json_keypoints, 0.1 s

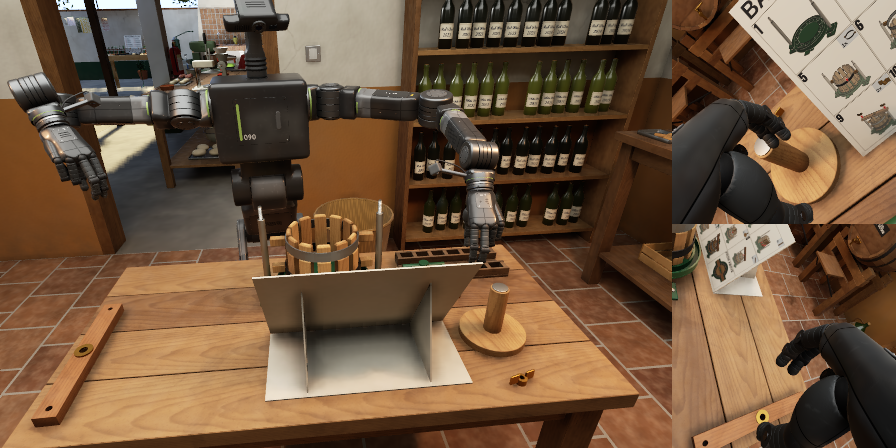R 408 -386 349, 0 0 -100, 77 64 0, 58, tips 15 11 124, 24 84 125, 7 83 125, -10 41 66, -21 39 59. L 589 441 184, 0 0 -100, -97 26 0, 66, tips 15 -6 124, 24 -87 125, 6 -87 125, -10 -40 66, -21 -39 59. Base. Camera 1313 -22 664, -88 17 -45, 20 98 -2
{"right": {"points": [407.6, -385.4, 469.4, 377.8, -410.6, 349.5, 437.7, -361.2, 349.3], "thumb": [15.0, 10.6, 124.2], "index": [24.0, 83.5, 125.2], "middle": [6.6, 83.0, 125.5], "ring": [-9.9, 40.5, 65.8], "little": [-21.4, 38.9, 59.5]}, "left": {"points": [588.8, 441.6, 303.9, 547.6, 452.2, 183.7, 630.5, 430.0, 184.0], "thumb": [14.7, -6.2, 124.2], "index": [23.6, -86.9, 125.2], "middle": [6.3, -87.0, 125.1], "ring": [-9.7, -40.4, 66.3], "little": [-21.5, -38.9, 59.4]}, "base": [0.0, 0.0, 0.000]}

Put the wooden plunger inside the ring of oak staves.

{"right": {"points": [407.6, -385.1, 469.3, 377.6, -410.4, 349.4, 437.7, -360.9, 349.2], "thumb": [14.8, 11.1, 124.2], "index": [24.0, 83.1, 125.2], "middle": [6.5, 83.1, 125.5], "ring": [-9.9, 40.6, 65.9], "little": [-20.9, 38.9, 58.7]}, "left": {"points": [588.9, 441.6, 303.9, 547.8, 452.4, 183.8, 630.8, 430.1, 184.1], "thumb": [14.8, -6.3, 124.2], "index": [23.6, -86.8, 125.2], "middle": [6.3, -87.2, 125.1], "ring": [-9.7, -40.5, 66.4], "little": [-21.2, -39.4, 59.1]}, "base": [21.1, 46.9, -0.057]}
